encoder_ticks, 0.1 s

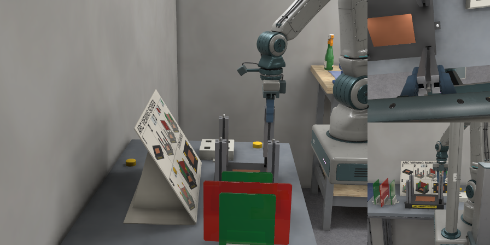R joints -21 3 9 128 -1 50 33, 358 175 202, 0 0 -100, -4 -100 0, 30. Torso joints 555. Base. Camera 495 1586 619, 9 -95 -30, -100 -9 -2
1806,2079,2155,3501,2042,2616,2426,30,555,0,0,2048

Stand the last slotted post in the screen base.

1806,2084,2155,3504,2041,2607,2427,0,555,0,0,2048
